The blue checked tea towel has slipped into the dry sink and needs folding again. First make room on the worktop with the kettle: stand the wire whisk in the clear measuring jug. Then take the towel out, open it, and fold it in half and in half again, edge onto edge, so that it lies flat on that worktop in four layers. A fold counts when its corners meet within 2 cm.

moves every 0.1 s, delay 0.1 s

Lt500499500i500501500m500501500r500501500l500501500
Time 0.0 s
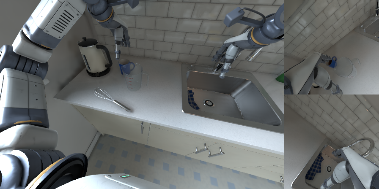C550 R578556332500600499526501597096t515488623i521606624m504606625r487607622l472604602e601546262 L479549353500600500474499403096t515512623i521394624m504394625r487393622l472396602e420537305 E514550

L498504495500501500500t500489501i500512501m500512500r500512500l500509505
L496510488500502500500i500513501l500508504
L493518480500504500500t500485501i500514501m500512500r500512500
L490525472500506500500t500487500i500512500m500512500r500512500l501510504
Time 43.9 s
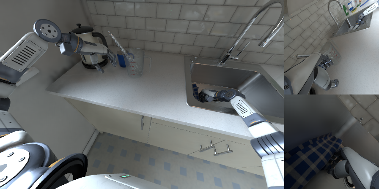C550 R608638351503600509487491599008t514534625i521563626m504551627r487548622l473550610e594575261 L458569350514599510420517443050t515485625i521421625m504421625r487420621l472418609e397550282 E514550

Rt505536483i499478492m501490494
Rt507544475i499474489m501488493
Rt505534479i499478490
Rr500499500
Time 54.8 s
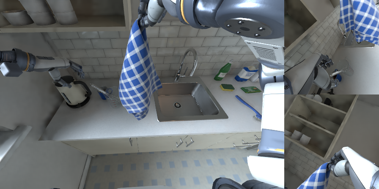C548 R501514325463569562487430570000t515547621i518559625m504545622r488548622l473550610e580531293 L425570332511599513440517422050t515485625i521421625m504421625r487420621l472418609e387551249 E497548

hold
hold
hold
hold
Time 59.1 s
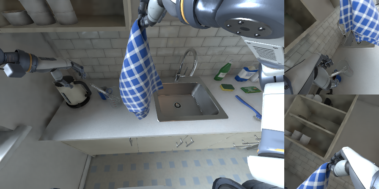C548 R501514325463569562487430570000t515547621i518559625m504545622r488548622l473550610e580531293 L427571333512598513441518421050t515485625i521421625m504421625r487420621l472418609e387551250 E497548

L512511502498498495500e502511504
L514513502498498494500e502509504
L516514502498498493500e502510503
L517515502498497493500e502513501
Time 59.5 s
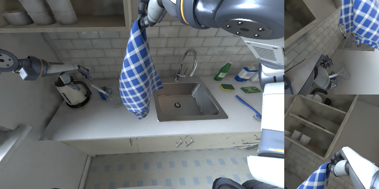C548 R501514325463569562487430570000t515547621i518559625m504545622r488548622l473550610e580531293 L432576334519598511444520420050t515485625i521421625m504421625r487420621l472418609e387555251 E497548

L518516501497497492500e503514502
L519517500497496490500e503515500
L520518499497496489500e503517497
L519518497496495488500e503518495
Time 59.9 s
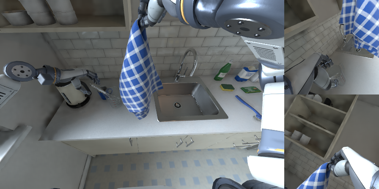C548 R501514325463569562487430570000t515547621i518559625m504545622r488548622l473550610e580531293 L440583334531595508451523416050t515485625i521421625m504421625r487420621l472418609e388561251 E497548

L518517496496494488500e504519494
L517517495496494487500e504520492
L515517494495493487500e504519490
L513517493495492486500e505519488
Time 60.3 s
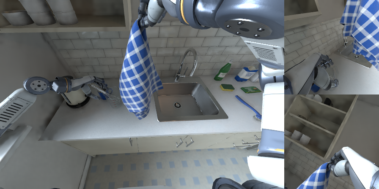C548 R501514325463569562487430570000t515547621i518559625m504545622r488548622l473550610e580531293 L449590332547588506462526411050t515485625i521421625m504421625r487420621l472418609e390569249 E497548

L511515493495491486500e506519485
L508514492495490486500e506518483
L506513491495490486500e506516481
L503512490494490486500e506515479
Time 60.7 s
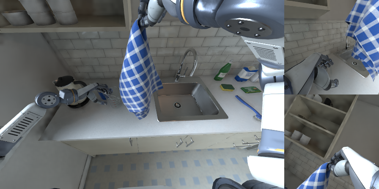C548 R501514325463569562487430570000t515547621i518559625m504545622r488548622l473550610e580531293 L455596329564577507481525405050t515485625i521421625m504421625r487420621l472418609e392577242 E497548

L499511490494489487500e506512478
R500500500500501500500 L497511490495489488500e506510477
L495510490495489489500e506508476
L493509489495489490500e506506476
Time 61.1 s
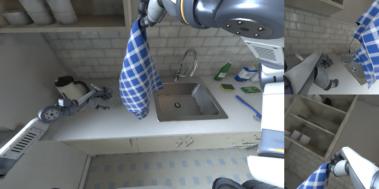C548 R501514325464570562487430571000t515547621i518559625m504545622r488548622l473550610e579531293 L455601324578561514504517402050t515485625i521421625m504421625r487420621l472418609e396584229 E497548

L492508489496489491500e505504476
L491507490496490491500e505502478
L490506490496491492500e505500479
L490506490497491494500e505499480
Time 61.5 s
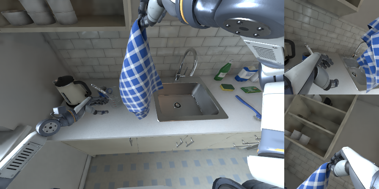C548 R501514325464570562487430571000t515547621i518559625m504545622r488548622l473550610e579531293 L452604321582552522520510403050t515485625i521421625m504421625r487420621l472418609e397585222 E497548

L491505491498492495500e504498482
L491504491498493495500e504497484
L492503492498494496500e503497486
L493502494498495497500e502497489
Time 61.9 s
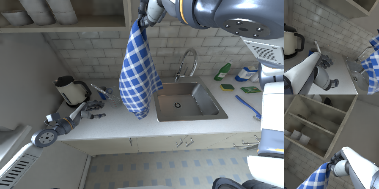C548 R501514325464570562487430571000t515547621i518559625m504545622r488548622l473550610e579531293 L447606317583546531533504406050t515485625i521421625m504421625r487420621l472418609e399584213 E497548

L494502495498496498500e502497492
L496502496499497499500e502498494
L498501498
hold
